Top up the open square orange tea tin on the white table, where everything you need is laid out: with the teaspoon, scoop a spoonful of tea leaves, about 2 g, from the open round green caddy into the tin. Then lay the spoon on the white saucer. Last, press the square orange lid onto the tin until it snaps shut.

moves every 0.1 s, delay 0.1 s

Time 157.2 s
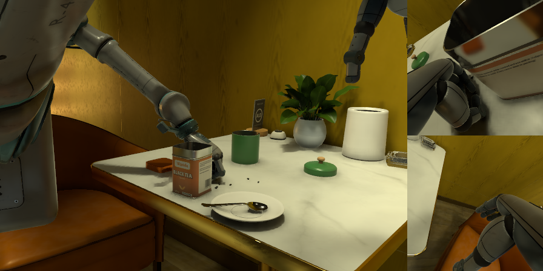C512 R559505358500600501595499531093t515490622i521603619m504605623r487605619l472602598e501475271 L502580464496600496403498526000t518462602i519442603m507465583r492469575l483469567e413480476

Lt500498500i500502500m500502496r500501496l501501496
Lt500498500m500501496r500501496l501501496
Lt500502502i500499502m499497505r499499504l499498506
Lt500502502r499498506
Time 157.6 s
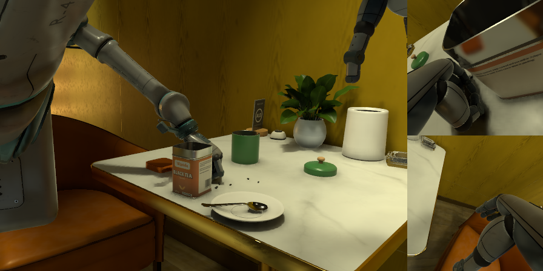C512 R559505358500600501595499531093t515490622i521603619m504605623r487605619l472602598e501475271 L502581464496600496404498526000t518460603i519444603m507467580r492470572l483470563e413480476

Li500497501m500497505l499498507
L500501500i499497501m500499503
hold
Lt500501501i499498501m500500502
hold
Lt499496501i500503500
Lt500496500
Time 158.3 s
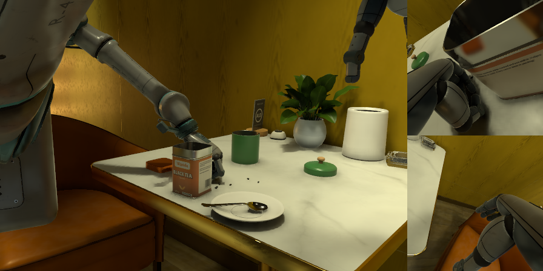C512 R559505357500600501595499531093t515490622i521603619m504605623r487605619l472602598e501475271 L502580464496600496404498526000t518461604i519442603m506464587r491468578l482468570e413480476

Li501504499
Li501504499
Li501504499
Li500504499
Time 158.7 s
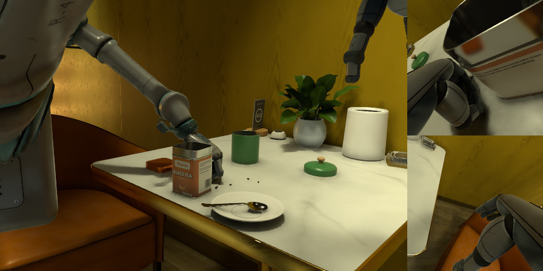C512 R559505358500600501595499531093t515490622i521603619m504605623r487605619l472602598e501475271 L502580464496600496404498526000t517458603i520446603m506464587r491468578l482468570e413480476

Lt500503500i500501499
L500498500t500502500i500501499m500500499r500501499
L500494500m500500498r500501498l501500500
L501488500l501500499
L501486500m500501498r500501498
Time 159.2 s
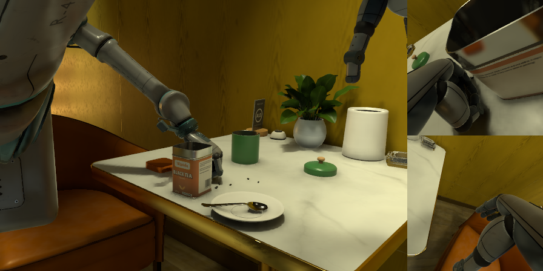C512 R559505358500600501595499531093t515490622i521603619m504605623r487605619l472602598e501475271 L502579464496600496404498526000t517460604i520447603m506464585r491469578l482468569e412479476

L500490500r500501498
hold
hold
L500500500
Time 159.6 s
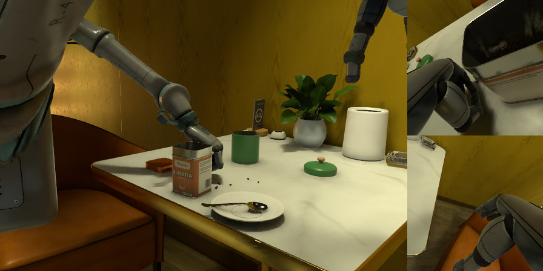C512 R559505358500600501595499531093t515490622i521603619m504605623r487605619l472602598e501475271 L502575464496600496404498526000t517460604i520447603m506465584r491469577l482468568e411478475

hold
hold
L502494503
L505487508
L509481515501500500500
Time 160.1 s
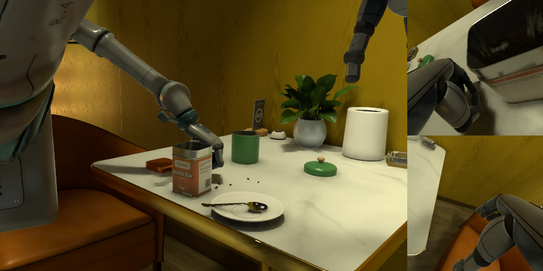C512 R559505358500600501595499531093t515490622i521603619m504605623r487605619l472602598e501475271 L503572465496600496404498526000t517460604i520447603m506465584r491469577l482468568e410478475

L514477522502501499500
L520477530503502499500
L523480537504502499500
L526480541505503498500
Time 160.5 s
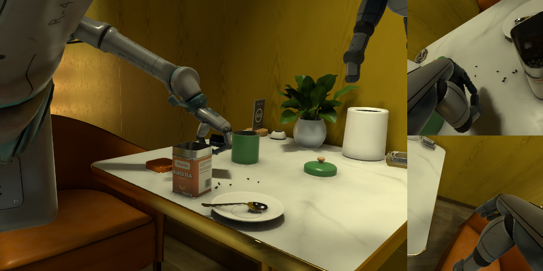C512 R559505357500600501595499531093t515490622i521603619m504605623r487605619l472602598e501475271 L511563479498600500404498528000t517460604i520447603m506465584r491469577l482468568e413479476

L526481540506503498500
L526484539506502498500
L526490539506502498500
L527496540507503498500
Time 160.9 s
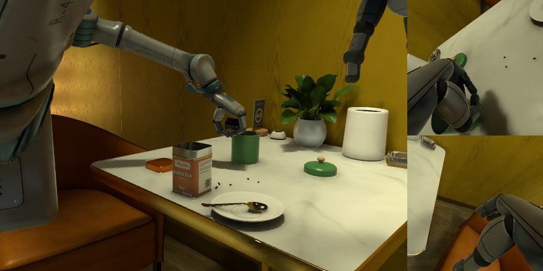C512 R559505357500600501595499531093t515490622i521603619m504605623r487605619l472602598e501475271 L523556497500600509405498532000t517460604i520447603m506465584r491469577l482468568e423483476

L526500539507503497500
L520501532505502498500
L515501523504502498500
L508500512
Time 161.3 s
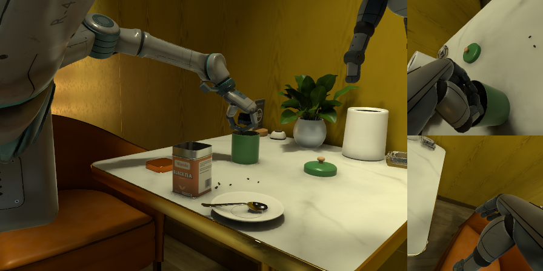C512 R559505358500600501595499531093t515490622i521603619m504605623r487605619l472602598e501475271 L532556511503599516407497536000t517460604i520447603m506465584r491469577l482468568e436490474

hold
L500499501
hold
hold
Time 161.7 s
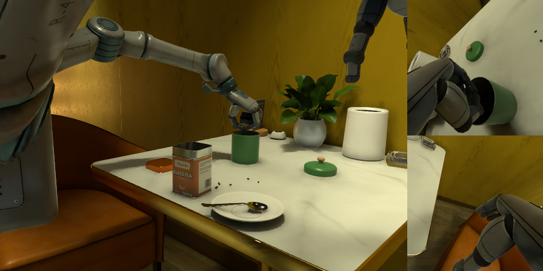C512 R559505358500600501595499531093t515490622i521603619m504605623r487605619l472602598e501475271 L533556512504598517407498536000t517460604i520447603m506465584r491469577l482468568e437491474

Lt501501500i500498500m500500501r500500499
Lt500504501i499494501m500499502r500499500l500499502
Lt500505501i499492502m500499503r500499501
Li499493502l500499502
Ll500500502
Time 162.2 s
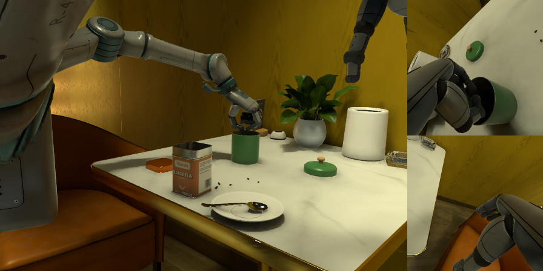C512 R559505358500600501595499531093t515490622i521603619m504605623r487605619l472602598e501475271 L532556512504598517407498536000t518465604i519440604m506464587r491468578l482468569e436490474

hold
hold
Lt500502500i500499500
hold
L500500498
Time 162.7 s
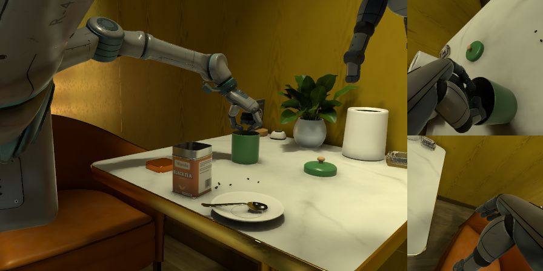C512 R559505358500600501595499531093t515490622i521603619m504605623r487605619l472602598e501475271 L532556512504598517407498536001t518467604i519438605m506464587r491468578l482468570e436490474

L500500489499498501500
L499500479498496501500
L498499464496493501500e488479498
L497499453494491501500e488474495
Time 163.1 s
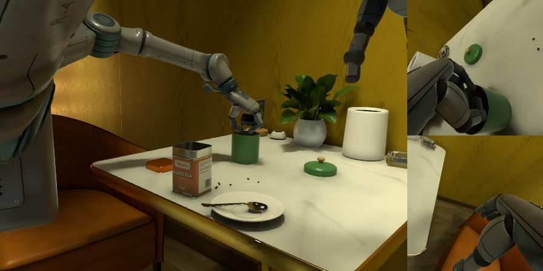C512 R559505358500600501595500531093t515490622i521603619m504605623r487605619l472602598e501475271 L532556503502599514405498530001t518467604i519438605m506464587r491468578l482468570e433485474

L497505451493490502500e492477494
L496513454492489502500
L496523460492489502500
L496531463492489502500
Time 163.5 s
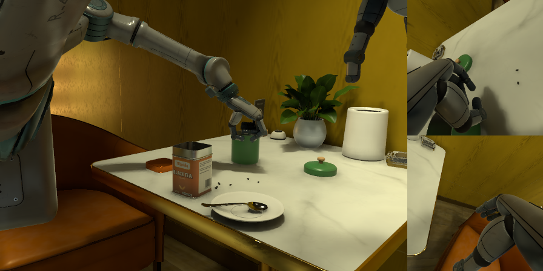C512 R559505357500600501595499531093t515490622i521603619m504605623r487605619l472602598e501475271 L531561482498600503401498515001t518467604i519438605m506464587r491468578l482468570e431477471

L497532470494491501500
L498531475496494501500
L499527484
L501523492
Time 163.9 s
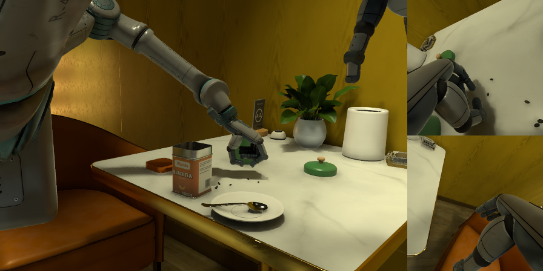C512 R559505357500600501595499531093t515490622i521603619m504605623r487605619l472602598e501475271 L530575471497600496400497505001t518467604i519438605m506464587r491468578l482468570e437477469

L501517496
L500510499
L500504500
hold
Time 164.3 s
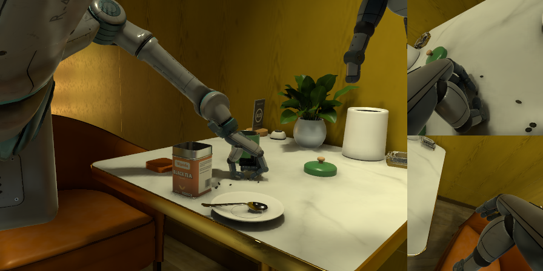C512 R559505358500600501595499531093t515490622i521603619m504605623r487605619l472602598e501475271 L530580470497600496400497505001t518467604i519438605m506464587r491468578l482468570e439480469

hold
hold
L502501500
L503502499i499499500
L502503499
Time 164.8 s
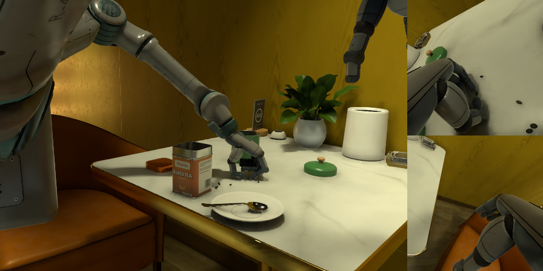C512 R559505358500600501595499531093t515490622i521603619m504605623r487605619l472602598e501475271 L531580470497600496400497505001t518467604i519439604m506464587r491468578l482468570e439480469

Lt500495500i500503500
L500501500t500497499i500501500m500500499r500501499l501500500
Lt500495498i500503499m500502496r500501496l501500497
Li500503499l502501496
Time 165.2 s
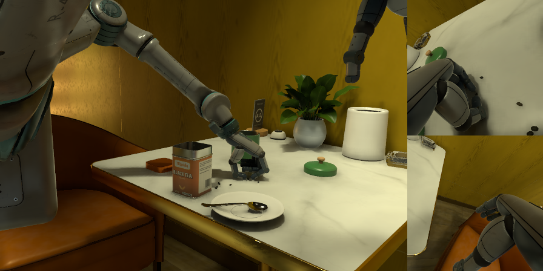C512 R559505358500600501595499531093t515490622i521603619m504605623r487605619l472602598e501475271 L531580470497600496400497505000t518464604i519441603m507464586r491469578l482468570e440480469

Lm500502496r500501496
L500500500t500498499i500502499m500502496r500501496l502501496
Lt500498499i500502499m500502496r500501496l501501496
Lt500497500m500501496r500501496
Li500502500m500501496r500501496l501500497
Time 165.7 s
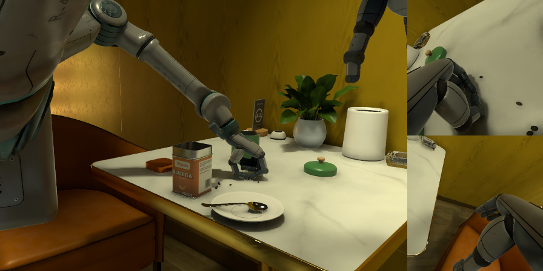C512 R559505358500600501595499531093t515490622i521603619m504605623r487605619l472602598e501475271 L531580470497600496400497505000t517460602i519444602m507467580r492470572l483470563e440480469

Lt500498500i500502500m500501496r500501496
Lt500503502i499497502m500499500r500500499l500499501
Lm500496509r500498508l499498509
Ll499498509
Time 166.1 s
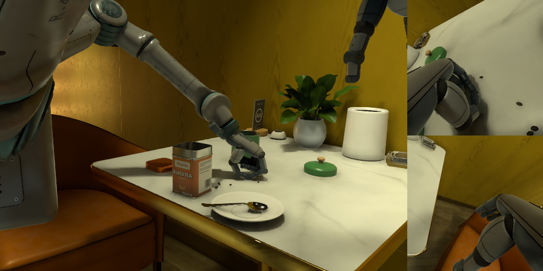C512 R559505358500600501595499531093t515490622i521603619m504605623r487605619l472602598e501475271 L531580470497600496400497505000t517460603i519444603m507467577r492471570l483469562e440480469

hold
L500502500m499499503
Lt500501500i500499501l500500501
Ll500500501
hold
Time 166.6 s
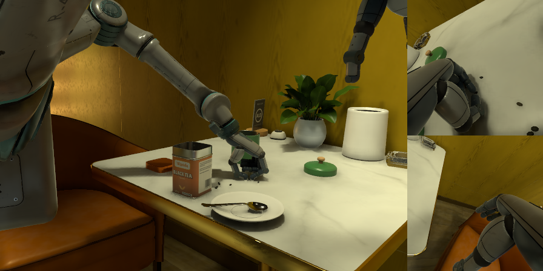C512 R559505358500600501595499531093t515490622i521603619m504605623r487605619l472602598e501475271 L531580470497600496400497505000t518462604i519442603m506464587r492469578l482468570e440481469

Lt500501501
L499501500
Li499498502
Lt500501501
hold
Lt500500501i500500501
Lt500495500i501504499
L500502500
Li501505499
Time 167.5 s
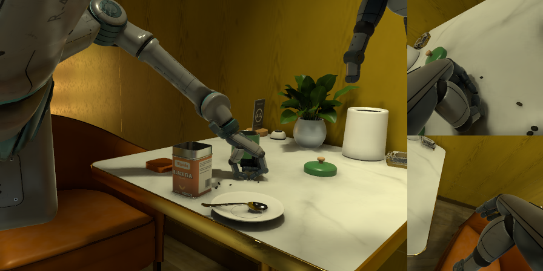C512 R559505357500600501595499531093t515490622i521603619m504605623r487605619l472602598e501475271 L531580470497600496400497505000t517459604i520445603m506464587r492469578l482468570e440480469

Li500504499
Li500504498
Lt500503500i500501499
L501499500i500501499m500500499r500500498l501500500
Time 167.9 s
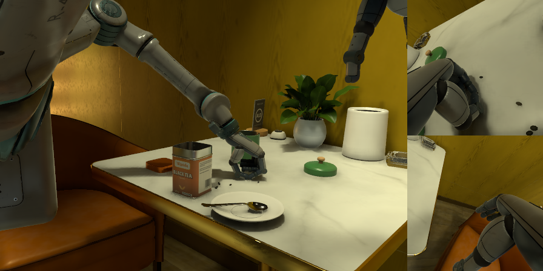C512 R559505357500600501595499531093t515490622i521603619m504605623r487605619l472602598e501475271 L531580470497600496400497505000t517458604i520447603m506464587r492469578l482468570e440480469

L501495501t500502500m500500498l501500499
L500490500r500501497
L500486500l500500499
L500489500
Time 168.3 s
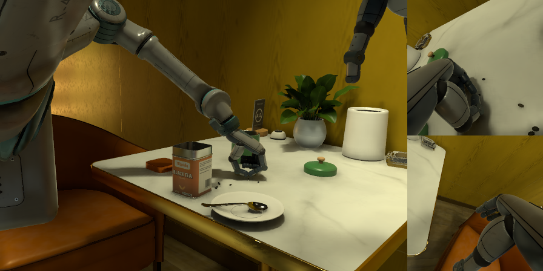C512 R559505358500600501595499531093t515490622i521603619m504605623r487605619l472602598e501475271 L531577470497600496400497505000t517461604i520447603m506464585r492469577l482468569e438478468

L500494500m500501499
hold
hold
hold
L500501500m500500501
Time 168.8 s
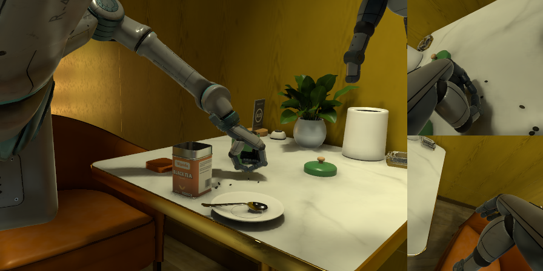C512 R559505358500600501595499531093t515490622i521603619m504605623r487605619l472602598e501475271 L531575470497600496400497505000t517461604i520447602m506465584r492470576l482468568e438477468

L500502500t500502500i499497501m500499502r500499500l500500501
L501504500499500500500t500504501i499492502m500499503r499499502l500499502
L501505500t500503500
L500507500t500505501i499493501
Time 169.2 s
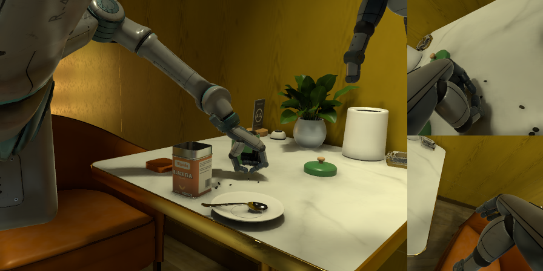C512 R559505358500600501595499531093t515490622i521603619m504605623r487605619l472602598e501475271 L531577469497600495400497505000t517464604i519441604m506464586r491469578l481468570e438479469

L500508500500500499500
L500508500t500503500
L500507500
L500504500
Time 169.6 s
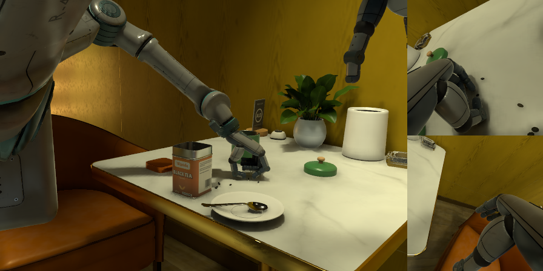C512 R559505358500600501595499531093t515490622i521603619m504605623r487605619l472602598e501475271 L531580470498600495400498505001t517467604i518438604m506464587r491468578l481468570e439481469

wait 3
Li500499501
hold
hold
L499502500i499499501
Lt500495500i500504500
L500501500t500498499i500502499m500500499r500500499l501500500
Lt501496498i501504498m500502496r501501496l501501497
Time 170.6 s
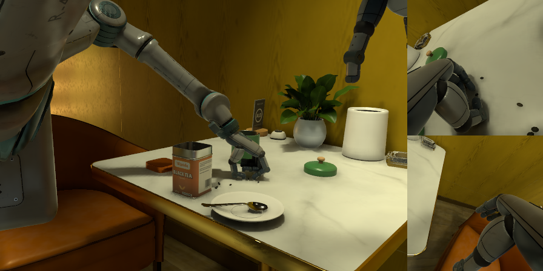C512 R559505357500600501595499531093t515490622i521603619m504605623r487605619l472602598e501475271 L531580469498600495400498505000t517465604i518439604m506464587r491468578l481468570e439481470

Lt501497498i501503498m500502496l502501496
Lm500502496r500501496
Lt500498500i500502500m500502496r500501496l502500496
L500500500t500498500i500502500m500502496r500501496l501501496
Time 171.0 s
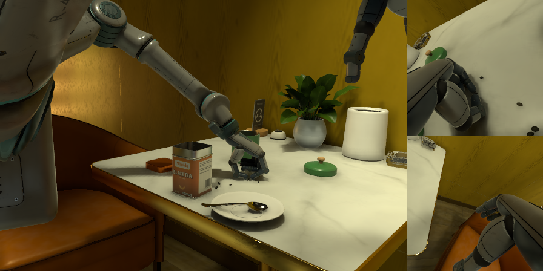C512 R559505358500600501595499531093t515490622i521603619m504605623r487605619l472602598e501475271 L531580470498600495400498505000t518462602i520443602m506466582r492469575l483469566e439481469

Lt499501501i499500501m500497505r500499504l499499505
L500501500t499501502i499498502m500498504r500499504l500500503
Lr500499503l500499503
L500501500m500499503r500500502l500499502
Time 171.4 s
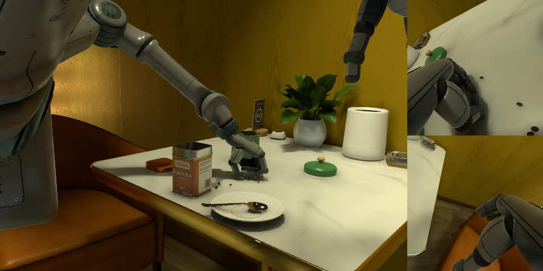C512 R559505358500600501595499531093t515490622i521603619m504605623r487605619l472602598e501475271 L531580470498600495400498505000t518462603i519443603m506465584r492469577l482469568e439481469

hold
Lm500499502
Lt500501501l500500502
Li499498501
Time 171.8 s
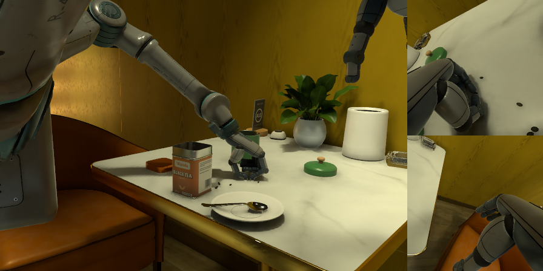C512 R559505357500600501595499531093t515490622i521603619m504605623r487605619l472602598e501475271 L531580469498600495400498505000t517461604i519443603m506464587r492469578l482468569e439481470

Lt500496500i500504499
Li501504499
hold
Li501504499
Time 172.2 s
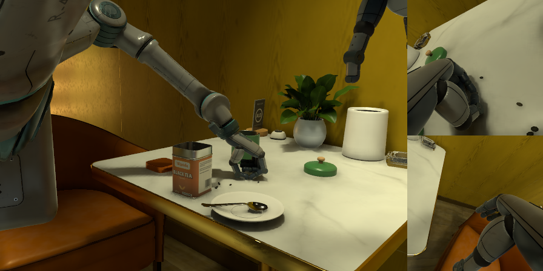C512 R559505358500600501595499531093t515490622i521603619m504605623r487605619l472602598e501475271 L531580470498600495400498505000t517458603i520446603m506464587r492469579l482468570e439481470

Li500504499
Li500504499
Lt500502500i500501499m500500499r500500499
L500498500r500500498l500500499
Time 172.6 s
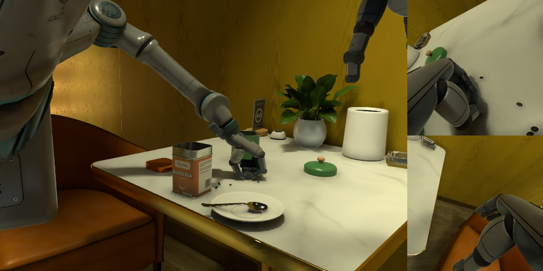C512 R559505357500600501595499531093t515490622i521603619m504605623r487605619l472602598e501475271 L531580469498600495400498505000t517458603i520448603m506464587r492469579l482468570e439481470

L500493500t500501500i500501499m500500498
L500487500r500500497
L500485499l501500499
L500491499m500501499
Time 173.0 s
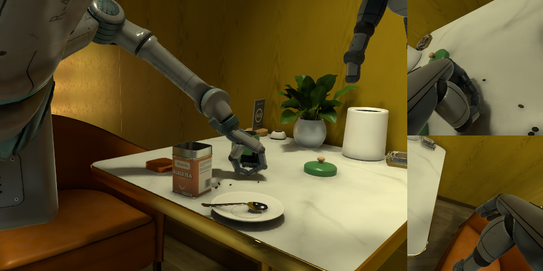C512 R559505358500600501595499531093t515490622i521603619m504605623r487605619l472602598e501475271 L531576469498600495400498505000t517460604i520448602m506464585r492469576l482468569e438478469

L500497500
hold
hold
hold
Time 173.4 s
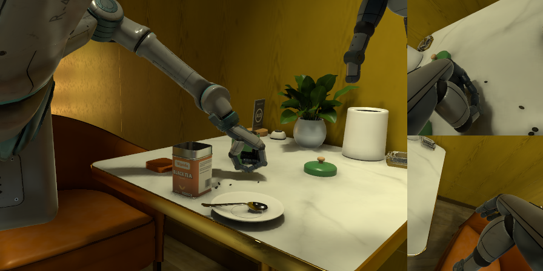C512 R559505358500600501595499531093t515490622i521603619m504605623r487605619l472602598e501475271 L531575469498600495400498505000t517460604i520448602m507465584r492469576l482468568e437478469

hold
L501494504
L502487508
L503479515501502500500
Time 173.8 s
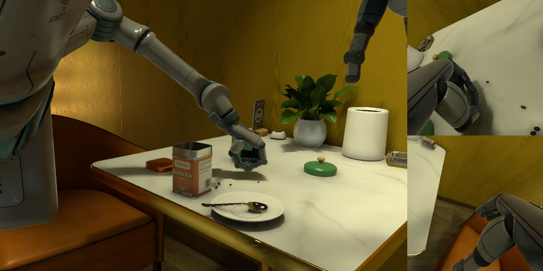C512 R559505358500600501595499531093t515490622i521603619m504605623r487605619l472602598e501475271 L531572471498600495400498505000t517460604i520448602m507465584r492469576l482468568e436478469

L503473523503505500500
L503470531506508499500
L502471537507511498500
L501477541507511498500
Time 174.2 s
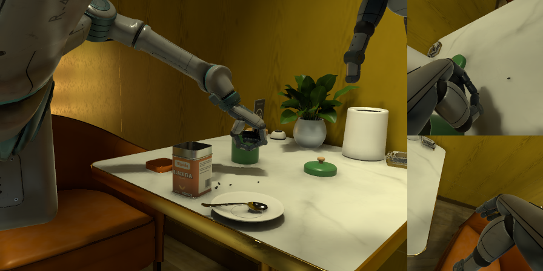C512 R559505357500600501595499531093t515490622i521603619m504605623r487605619l472602598e501475271 L532560484499600503401499517000t517460604i520448602m507465584r492469576l482468568e432479472

L500485543508511499500
L501493545507510499500
L502501545506509498500
L501503537505507499500
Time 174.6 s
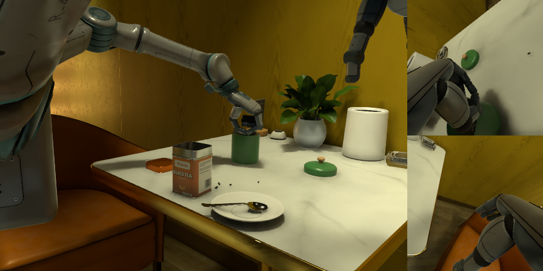C512 R559505357500600501595499531093t515490622i521603619m504605623r487605619l472602598e501475271 L533556504502599513405498532000t517460604i520448602m507465584r492469576l482468568e434487474

L500502527504505499500
L500500514503503499500
hold
hold
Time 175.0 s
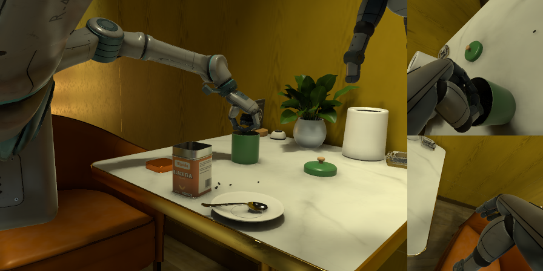C512 R559505358500600501595499531093t515490622i521603619m504605623r487605619l472602598e501475271 L532557511504598517407498536000t517460604i520448602m507465584r492469576l482468568e436491474

hold
Li500500499
Lt501501500i500498500l500500501
Lt500504502i499494501m500499502r499500501l500500502
Lt500505502i498492502r499500502l500499502
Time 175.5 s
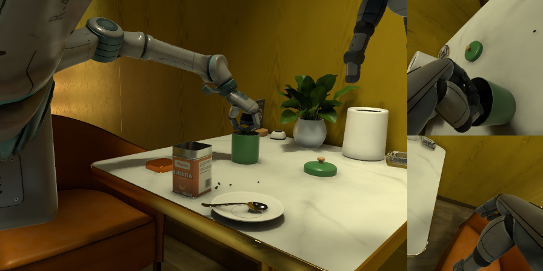C512 R559505358500600501595499531093t515490622i521603619m504605623r487605619l472602598e501475271 L532557511504598517407497536000t518461604i520447602m507465584r492469576l482468568e436491474

Lt500505502i499493502m500499502l500499502
Lt500502499r500500501
hold
hold
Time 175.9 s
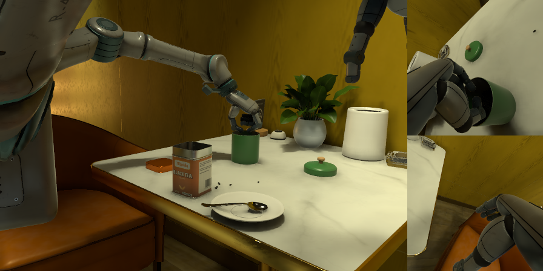C512 R559505358500600501595499531093t515490622i521603619m504605623r487605619l472602598e501475271 L532557511504598517407498536000t518465605i519439604m507464586r491469578l481468570e436491474

Lt500502499i500498500
Lt500502500
L501500499
L502500494499501501500
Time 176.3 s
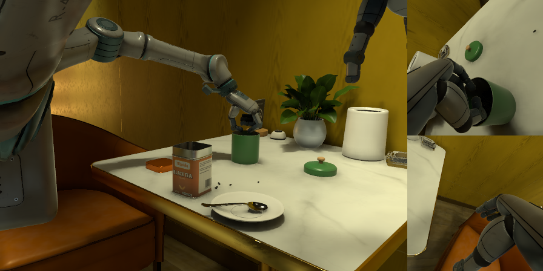C512 R559505358500600501595499531093t515490622i521603619m504605623r487605619l472602598e501475271 L532557511504598517407498536001t518467604i519437604m507464586r491469578l481468570e436491474

L502499485498503501500
L505498471497505502500
L507498458495507503500
L508500453494508503500
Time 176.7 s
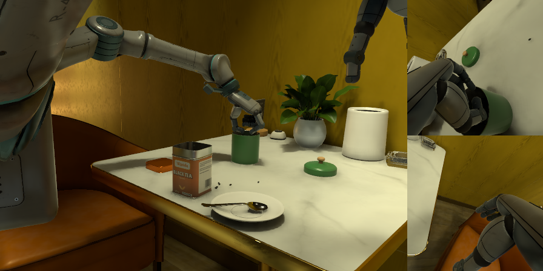C512 R559505358500600501595499531093t515490622i521603619m504605623r487605619l472602598e501475271 L534556502503599513409497541002t518467604i519437604m507464586r491469578l481468570e437488473

L507504455495509503500
L505513457495509503500
L503521459494508504500e511504496
L502526459494508504500e512506496
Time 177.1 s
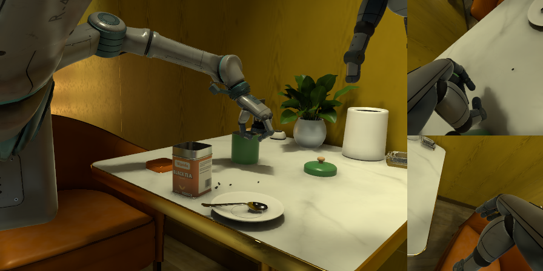C512 R559505358500600501595499531093t515490622i521603619m504605623r487605619l472602598e501475271 L537560482499600505415496553002t518467604i519437604m507464586r491469578l481468570e440489472

L501526462494507503500e510509497
L500526469496505502500
L500526477498503501500
L501523486498502500500
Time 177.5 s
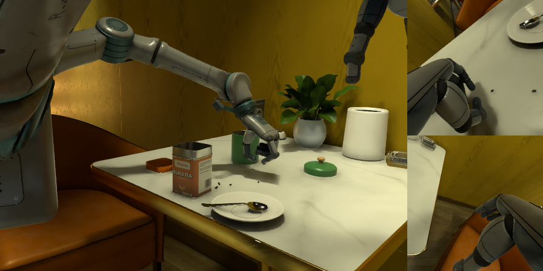C512 R559505357500600501595500531093t515490622i521603619m504605623r487605619l472602598e501475271 L537571467495600499421497561002t518467604i519437604m507464586r491469578l481468570e444493471

L501520493
L501514498
L500509499
hold
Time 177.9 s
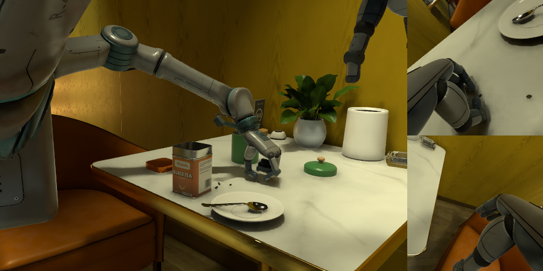C512 R559505358500600501595499531093t515490622i521603619m504605623r487605619l472602598e501475271 L538579463495600497422498562002t518467604i519437604m507464586r491469578l481468570e446497471

hold
hold
L499501500
L498502499
L498503499
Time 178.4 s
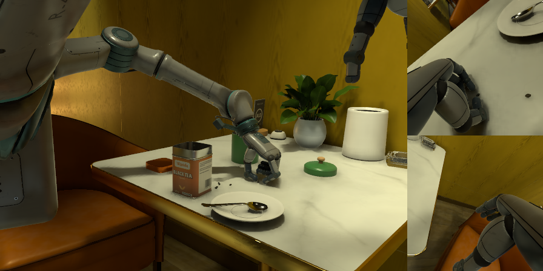C512 R559505358500600501595499531093t515490622i521603619m504605623r487605619l472602598e501475271 L538580463495600497422498562002t518467604i519437604m507464586r491469578l481468570e446497471

L499503500
Lt500495500i500504500
L500502500
hold
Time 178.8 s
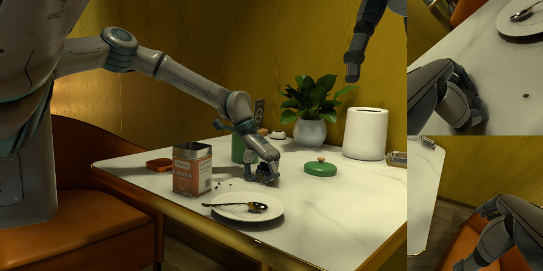C512 R559505357500600501595499531093t515490622i521603619m504605623r487605619l472602598e501475271 L537580463495600497422498562000t518465604i519439604m507464586r491469578l481468570e446497471

Lt500499499i500501500r500500499l501500500
L500501501t500498498i500502499m500502496r500501496l501501497
Lt500498498i500503499l502501496
Lt500497499m500502496r500501496
